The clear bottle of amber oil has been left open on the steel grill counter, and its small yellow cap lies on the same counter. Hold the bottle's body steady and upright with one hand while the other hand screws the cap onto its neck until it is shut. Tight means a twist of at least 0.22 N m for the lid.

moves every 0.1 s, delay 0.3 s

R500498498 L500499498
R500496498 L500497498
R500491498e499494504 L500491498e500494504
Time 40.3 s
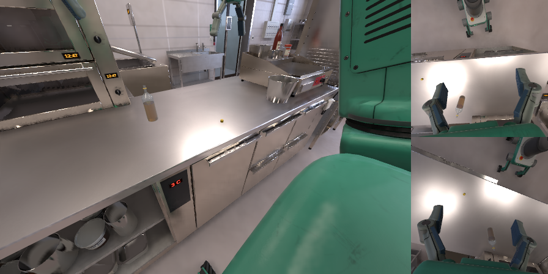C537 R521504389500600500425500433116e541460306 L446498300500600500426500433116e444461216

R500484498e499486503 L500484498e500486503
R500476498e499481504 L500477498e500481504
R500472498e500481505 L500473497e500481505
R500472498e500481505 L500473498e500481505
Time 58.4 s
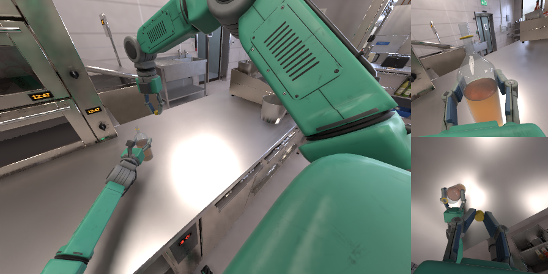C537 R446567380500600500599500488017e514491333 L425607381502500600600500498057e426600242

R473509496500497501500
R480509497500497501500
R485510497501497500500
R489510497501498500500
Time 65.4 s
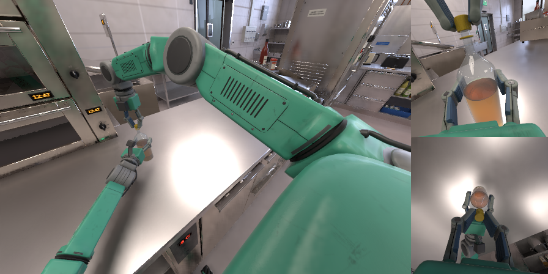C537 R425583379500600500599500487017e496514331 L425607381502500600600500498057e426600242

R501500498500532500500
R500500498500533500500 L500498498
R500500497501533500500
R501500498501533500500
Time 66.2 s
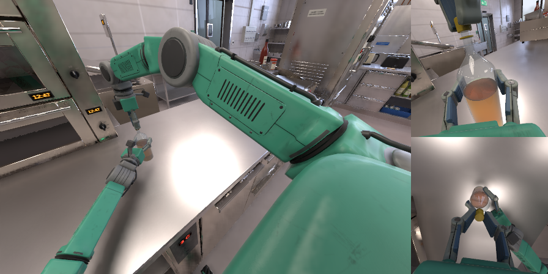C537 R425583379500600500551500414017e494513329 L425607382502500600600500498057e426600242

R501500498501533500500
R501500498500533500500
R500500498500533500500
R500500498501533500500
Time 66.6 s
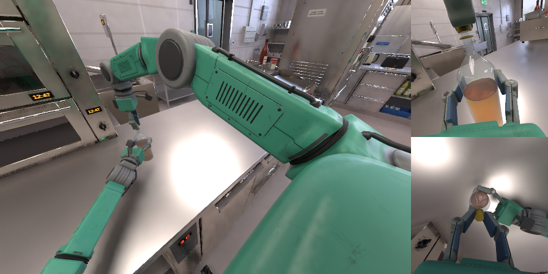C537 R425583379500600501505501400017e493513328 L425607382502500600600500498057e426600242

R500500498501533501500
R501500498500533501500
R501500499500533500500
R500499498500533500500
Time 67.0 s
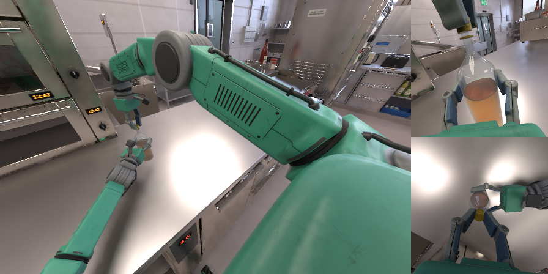C537 R425583379500600501463501407017e492513327 L425607382502500600600500498057e426600242

R500499498501533500500
R501500498501533500500
R501500498500533500500
R501499499500533500500
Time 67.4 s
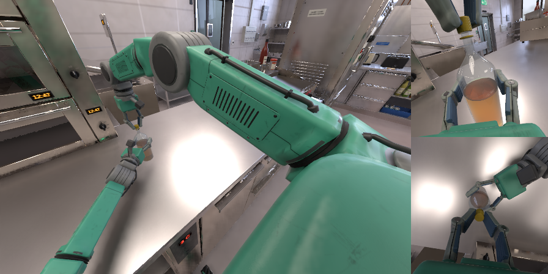C537 R426583379500600501420501440017e490513325 L425607382502500600600500498057e426600242

R501500499501532500500
R501500498501532500500
R501499498501533500500
R501499499500533500500
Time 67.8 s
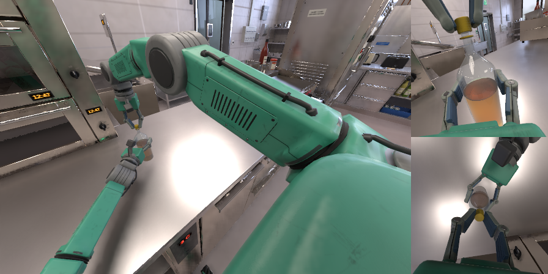C537 R426583379501600500401501485017e489513324 L426607382502500600600500498057e426600242

R501500499500531501500
R501500498501527500500
R501500498501524500500
R501500499500523500500
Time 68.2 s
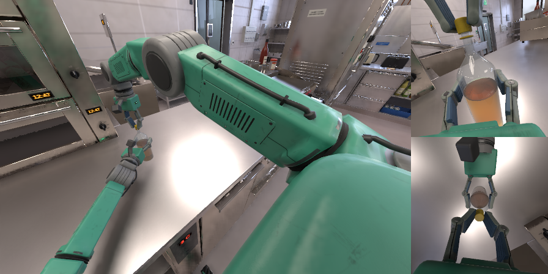C537 R426583379500600500405500532017e489513322 L426607382502500600600500498057e426600242

R501500499500523500500
R501500498501523500500
R501500498501523500500
R501499498500524500500
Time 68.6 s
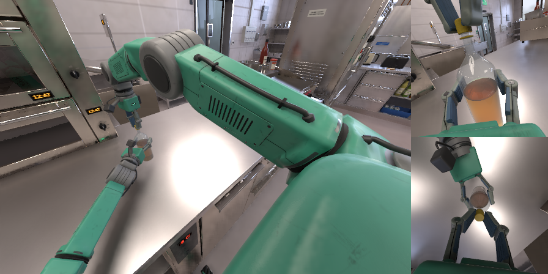C537 R426583379501600500422501563017e488514322 L426607382502500600600500498057e426600242

R501500499500524500500
R501500498501523500500
R501500498501523500500
R501500498500523501500
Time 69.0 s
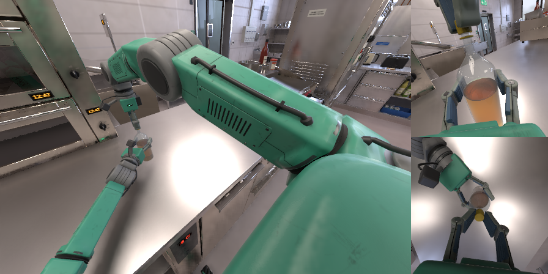C537 R425583378501600500449501586017e487514321 L426607382502500600600500498057e426600242

R501500499500523501500
R501500498501524500500
R501498498500491500500 L500498498500500500500
R501498497500481500500
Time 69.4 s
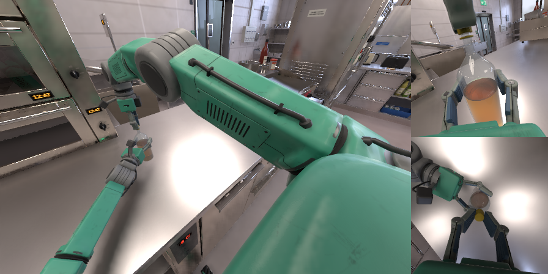C537 R425583378500600500481500598017e486514320 L426607382503500600600500497057e426600242

hold
hold
hold
R501498498500502500500
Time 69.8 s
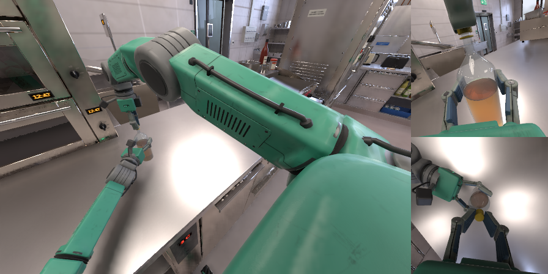C537 R425583378500600500474500597017e487514320 L426607382502500600600500498057e426600242

R501498498500505500500
R501499498500507500500
R501499498500507500500
R501498498500506500500
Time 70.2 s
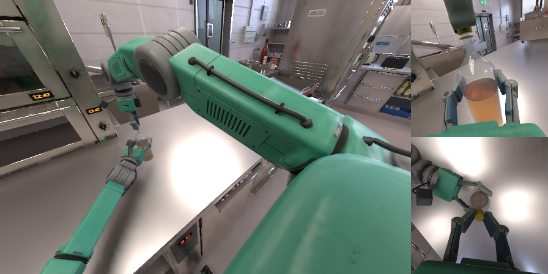C537 R425583378500600500477500597017e487514320 L426607382503500600600500497057e425600242

R501498498500504500500
R501498498500503500500
R501498498500499500500 L500498498500500500500
hold
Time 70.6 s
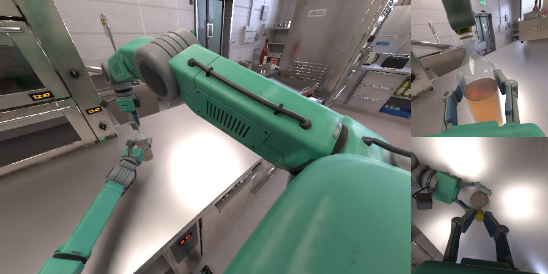C537 R425583378500600500484500599017e486514320 L426607382503500600600500497057e425599242

hold
hold
hold
R501498497500501500500
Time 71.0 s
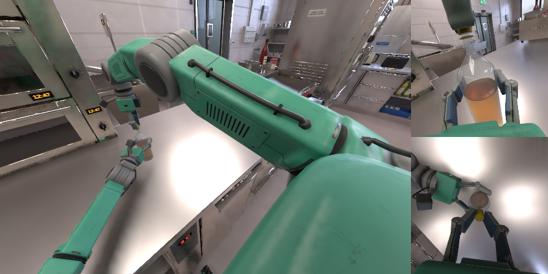C537 R425583379500600500484500599017e486514320 L426607382503500600600500497057e425599242

R501498497500503500500
R501498497500504500500
R501498498500504500500
R502498498500504500500
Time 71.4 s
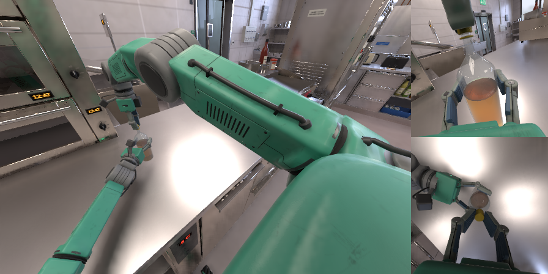C537 R425583378500600500485500599017e486514320 L426607382503500600600500497057e425599242

R502498498500504500500
R501499497501504500500
hold
R501499497500502500500
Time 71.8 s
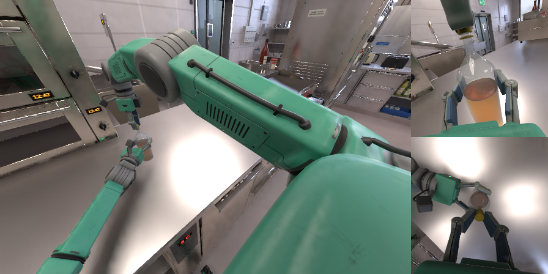C537 R425583379500600499490501600017e486514320 L426607382504500600600500496057e424599242

hold
R501498498500502500500
R501498498500502500500
R501498498500503500500
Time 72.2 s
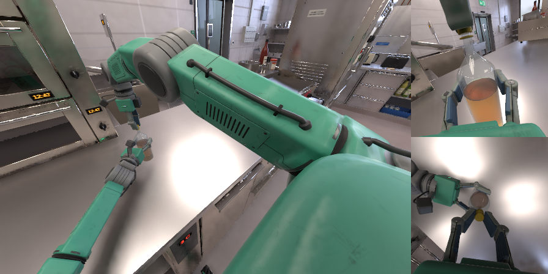C537 R425583378500600500493500600017e486514319 L426607382504500600600500496057e424599242

R502498498500504500500
R502499498500505500500
R501499498500504500500
R501499498500503500500
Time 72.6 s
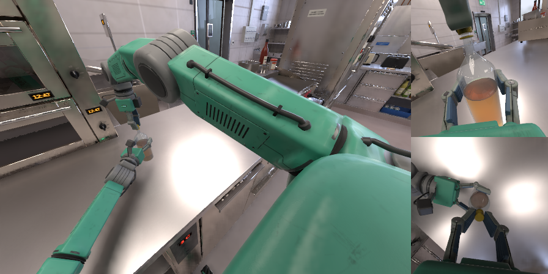C537 R425583378500600500496500600017e486514320 L426607382504500600600500496057e424599242

hold
R501498498501502500500
R501498498501503500500
hold
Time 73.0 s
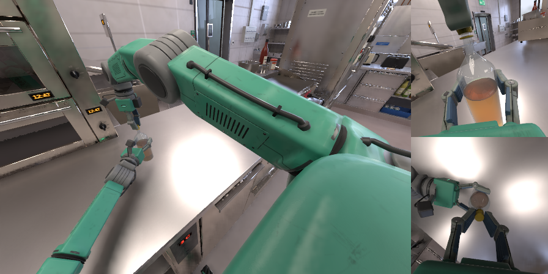C537 R425583379500600499500501600017e486515320 L426607382504500600600500496057e424599242

R501498498500502500500
hold
R501498497500502500500
hold
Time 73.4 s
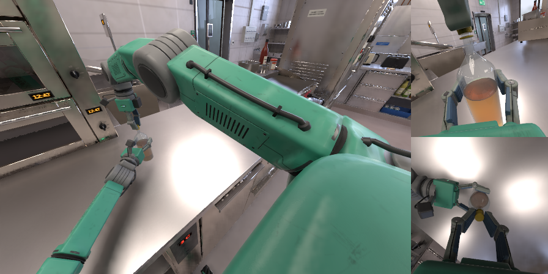C537 R425583379501600500502500600017e486515319 L426607382504500600600500496057e424599242

R501499497500502500500
hold
R501499498500502500500
R501499498500502500500
